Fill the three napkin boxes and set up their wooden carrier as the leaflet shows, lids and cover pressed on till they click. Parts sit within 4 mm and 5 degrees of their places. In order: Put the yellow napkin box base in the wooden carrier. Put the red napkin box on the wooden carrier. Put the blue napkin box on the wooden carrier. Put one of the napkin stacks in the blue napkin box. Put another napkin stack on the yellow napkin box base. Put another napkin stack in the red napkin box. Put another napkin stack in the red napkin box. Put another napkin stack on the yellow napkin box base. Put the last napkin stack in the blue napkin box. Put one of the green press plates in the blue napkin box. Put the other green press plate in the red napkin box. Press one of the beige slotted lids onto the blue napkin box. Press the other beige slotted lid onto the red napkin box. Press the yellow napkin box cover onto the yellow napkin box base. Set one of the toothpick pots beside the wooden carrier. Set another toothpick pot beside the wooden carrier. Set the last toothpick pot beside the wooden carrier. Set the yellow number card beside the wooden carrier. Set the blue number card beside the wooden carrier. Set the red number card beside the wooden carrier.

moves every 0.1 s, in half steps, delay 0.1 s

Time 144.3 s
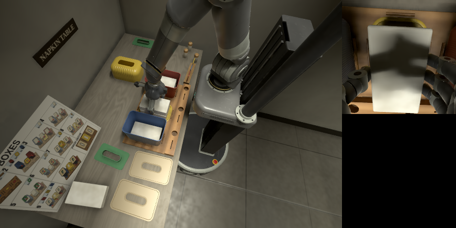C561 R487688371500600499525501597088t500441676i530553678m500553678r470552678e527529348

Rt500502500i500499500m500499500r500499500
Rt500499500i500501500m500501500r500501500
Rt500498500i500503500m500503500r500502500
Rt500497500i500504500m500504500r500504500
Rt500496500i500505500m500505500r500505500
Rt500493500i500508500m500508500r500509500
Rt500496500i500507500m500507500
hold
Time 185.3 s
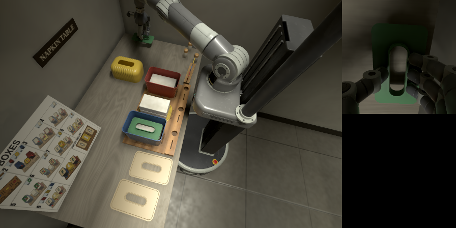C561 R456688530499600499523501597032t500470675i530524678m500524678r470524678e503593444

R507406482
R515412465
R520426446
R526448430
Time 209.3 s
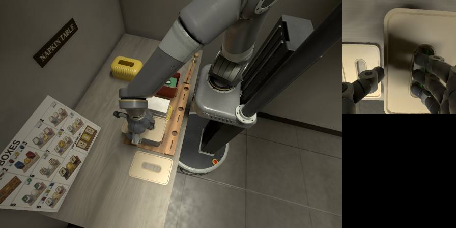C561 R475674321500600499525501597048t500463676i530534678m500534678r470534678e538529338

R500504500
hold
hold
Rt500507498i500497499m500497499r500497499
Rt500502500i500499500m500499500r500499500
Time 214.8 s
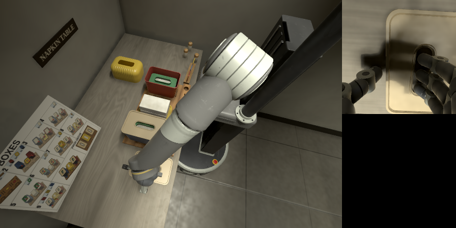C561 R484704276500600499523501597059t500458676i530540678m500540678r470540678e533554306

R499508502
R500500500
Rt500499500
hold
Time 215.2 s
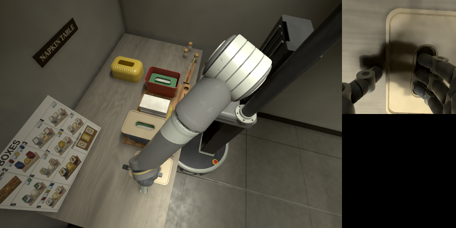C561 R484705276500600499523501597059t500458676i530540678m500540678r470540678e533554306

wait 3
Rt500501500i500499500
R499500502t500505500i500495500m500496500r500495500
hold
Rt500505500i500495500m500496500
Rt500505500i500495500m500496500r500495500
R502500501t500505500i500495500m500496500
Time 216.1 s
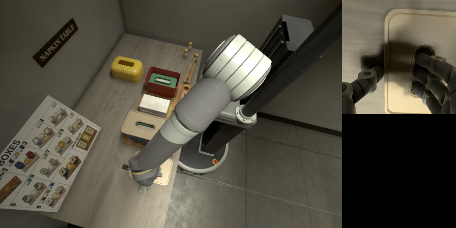C561 R483705276500600499523501597050t500462676i530535678m500536678r470535678e533554306

Rt500501500i500501500m500496500r500501500
Rt500502499i500499500m500501500r500499500
Rt500506499i500498500m500499500r500498500
Rt500509498i500495499m500497499r500495499
Rt500511497i500494499m500495499r500494499
hold
Ri500494499m500495499
hold
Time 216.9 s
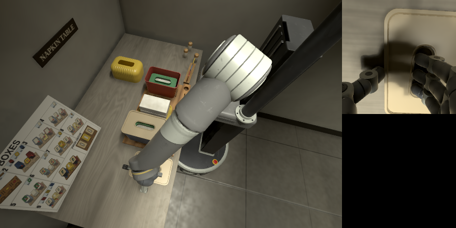C561 R484705276500600499523501597047t500464676i530534678m500535678r470534678e533554306

R500494500
R500484500
R500470500
R500458500
R502446501
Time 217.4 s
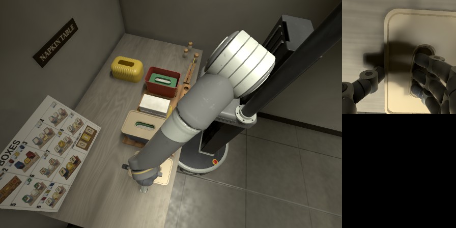C561 R483700276500600499523501597047t500464676i530534678m500535678r470534678e535551308

R501434498
R500420500
R500410500
R500404500
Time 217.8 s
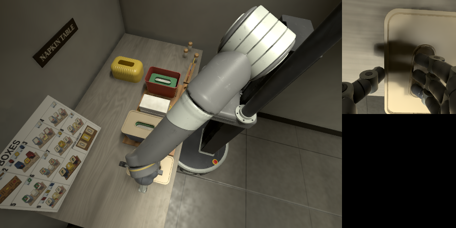C561 R484687276500600498523502597047t500464675i530534678m500535678r470534678e540544313

R499402502
R497416521
R497440553
R497466577
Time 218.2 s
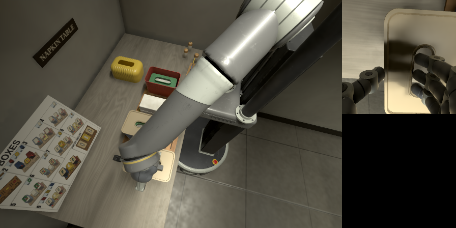C561 R483665279499600498523502597047t500464675i530534678m500535678r470534678e547532326

R496486590
R497498595
R496500600503502500500
R496498600
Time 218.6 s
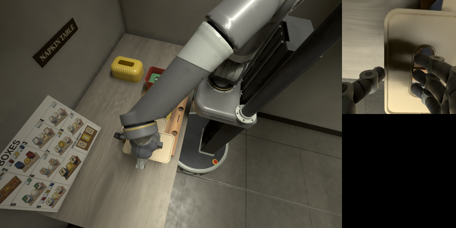C561 R483662299500600498523502597047t500464675i530534678m500535678r470534678e547526338

R497498598
R496500597
R496500597
R497500595
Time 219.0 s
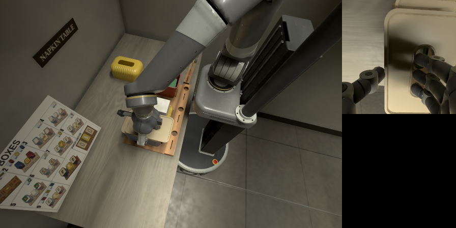C561 R482662319500600499524501597047t500464675i530534678m500535678r470534678e548523346

R497500595
R498500597
R503500598501502498500
R507500596
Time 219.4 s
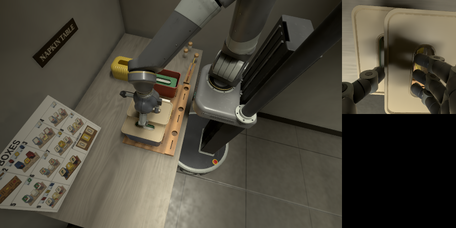C561 R481662343500600499524501597047t500464675i530534678m500535678r470534678e548520358

R510502596
R512502596
R518500595502502501500
R522500593
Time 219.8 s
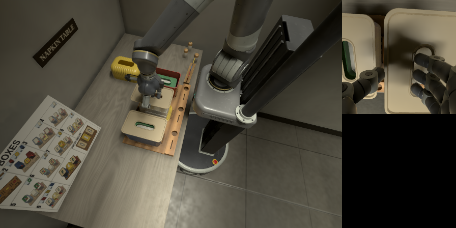C561 R484662365500600498524502597047t500464675i530534678m500535678r470534678e551518366

R525500593503500500500
R526500589
R527500587
R527500582
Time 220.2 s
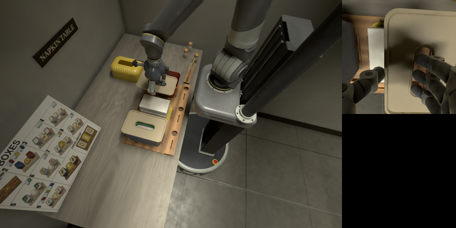C561 R489662385500600499525501597047t500464675i530534678m500535678r470534678e554517373

R524502573
R520508557
R513520537
R506526521
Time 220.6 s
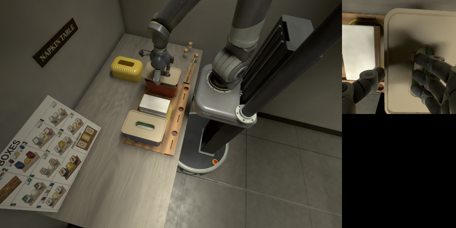C561 R494664400500600499525501597047t500464675i530534678m500535678r470534678e553517374

R502526507e462508477
R500518500
hold
hold
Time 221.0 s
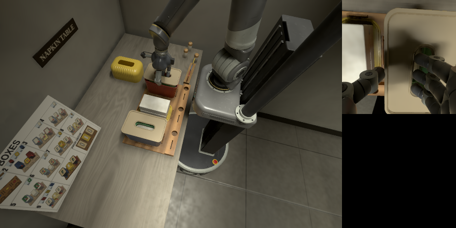C561 R495668401500600500525500597047t500464675i530534678m500535678r470534678e547518371

hold
R502502501
hold
R503504500501500498500t500509499i500493499m500494499r500493499
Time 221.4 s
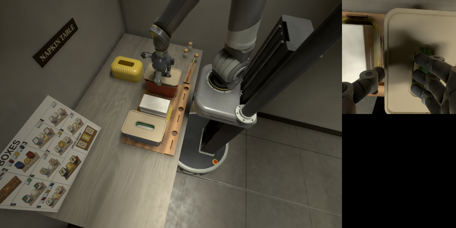C561 R495669401500600500525500597047t500464675i530534678m500535678r470534678e547518371

R503504500
R501506498501500498500
R500506500
R500506500
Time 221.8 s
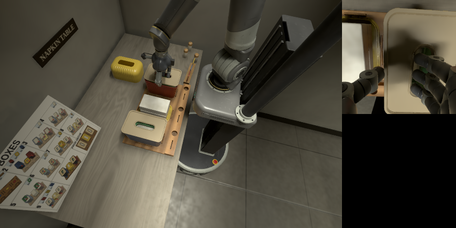C561 R496670401501600500525499597047t500463676i530534678m500534678r470533678e545519370

R500506500
R502506501
R500504500
R500504500
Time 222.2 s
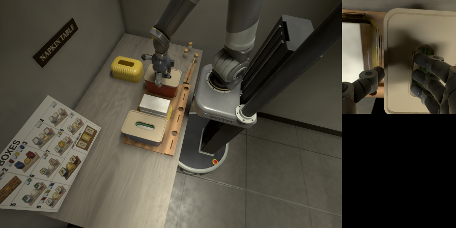C561 R496671401501600500525499597047t500463676i530533678m500534678r470533678e543519369

R500506500
R500506500
R500506500
R500506500
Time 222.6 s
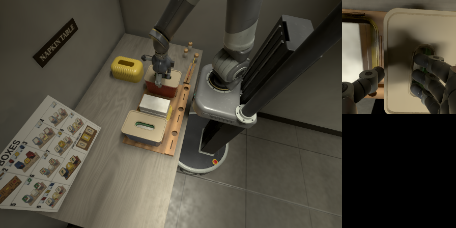C561 R495672401501600500525499597047t500463676i530533678m500534678r470533678e541520369

R500506500
R500506500
R500506500
R502506501
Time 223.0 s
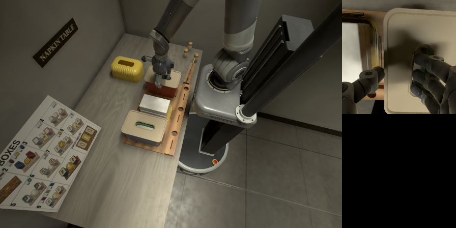C561 R495674401501600500525499597047t500463676i530533678m500534678r470534678e540520368

R502506501
hold
R500500500
hold
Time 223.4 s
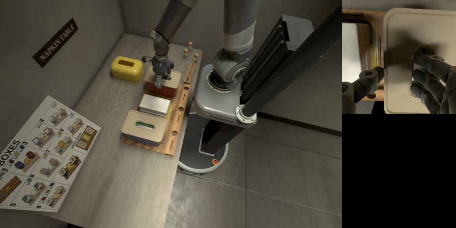C561 R495674401501600501525499597047t500463676i530533678m500534678r470533678e539521368

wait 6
R501504498
hold
hold
hold
R500502500
R501498498
R501496498
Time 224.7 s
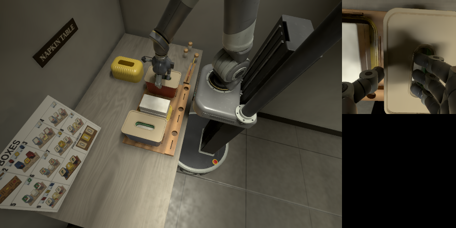C561 R495674401501600501525499597047t500463676i530533678m500534678r470533678e539521368

hold
R500496500
hold
hold
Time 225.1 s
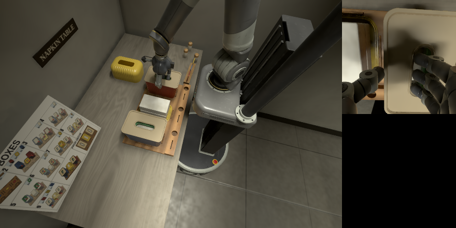C561 R496674401501600500525499597047t500463676i530533678m500534678r470533678e540520368

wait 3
R499500502
R499502502
R500504500
hold
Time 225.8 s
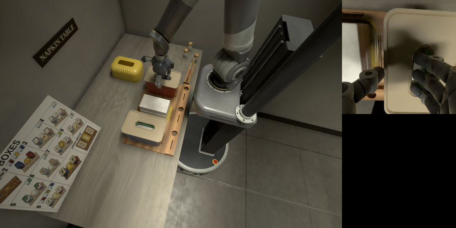C561 R495674401501600500525499597047t500463676i530533678m500534678r470533678e539521368

R502502501
hold
hold
R500500500
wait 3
Rt500509498i500495498m500497499r500496498
Rt500504500i500498500m500499500r500498500
Rt500499500i500501500m500501500r500501500
Rt500498500i500502500m500502500r500502500
Rt500497500i500503500m500503500r500503500
Rt500496500i500504500m500504500r500504500
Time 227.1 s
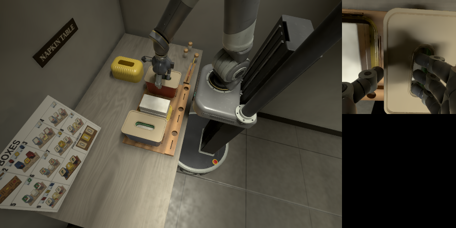C561 R495674401501600500525499597052t500461677i530536678m500536678r470536678e539521368

Rm500502500
Rt500498500m500502500r500503500
hold
Rt500500499r500501500
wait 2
R500486500
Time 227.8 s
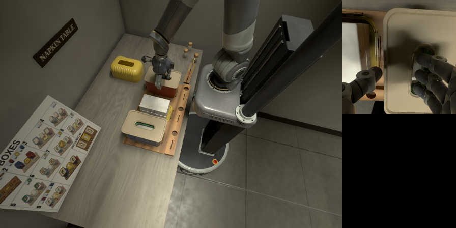C561 R495674401501600501525499597057t500458676i530538678m500539678r470539678e539521368

R499468502t500496500i500505500m500505500r500504500
R495450506t500488500i500513500m500513500r500513500
R488442514t500480500i500521500m500521500r500520500
R466456534t500476500i500525500m500525500r500525500
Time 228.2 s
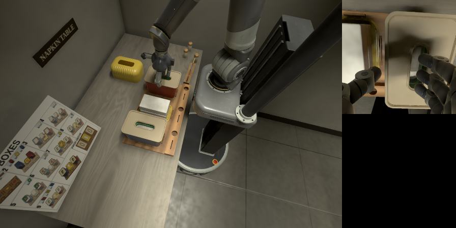C561 R495666402501600500525499597072t500452676i530547678m500547678r470547678e550518373

R441480552t500472500i500523500m500522500r500526500
R429496560t500471500i500526499m500524500r500521500
R429502563500498500500t500477501i500522500m500524500r500523500
R434500564499498502500t500484499r500515499
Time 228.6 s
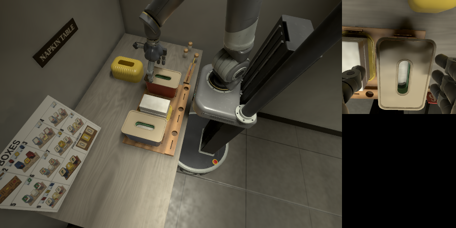C561 R482662413501600500524499597136t500419677i530579679m500578679r470578679e535522369

R434500564t500493499i500507499r500508499
R431502562t500496499
R431504562500500503500
R432506560499500504500i500501500
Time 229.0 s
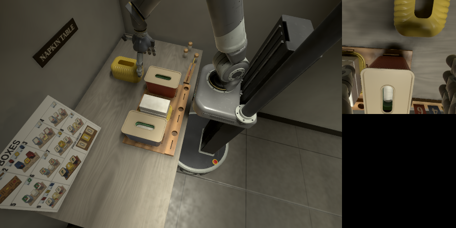C561 R467662427501600499524500597153t500408676i530590678m500591678r470590678e518530373

R430508556
R427514551
R427524545
R428534538
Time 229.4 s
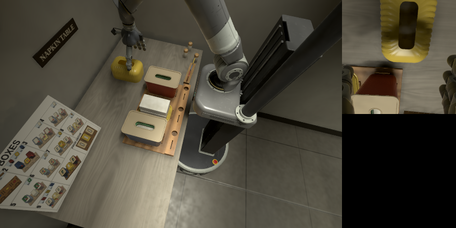C561 R453664438500600499524501597153t500407676i530591678m500591678r470590678e508537377

R433542532
R450548521
R471548512
R489538504
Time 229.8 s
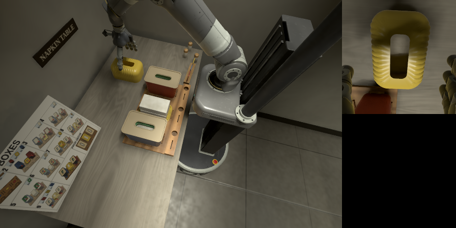C561 R438675445501600498523501597153t500407676i530591678m500591678r470590678e494552384

R499526502
R501512498
hold
R498500499500498500500
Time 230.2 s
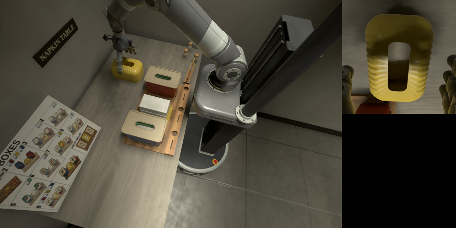C561 R437680446500600499524501597153t500407676i530591678m500591678r470590678e492553384

hold
R500500500500500500500
R502502501t500504500i500496500m500496500r500496500
R500512500t500504502i500498501m500498501r500498501
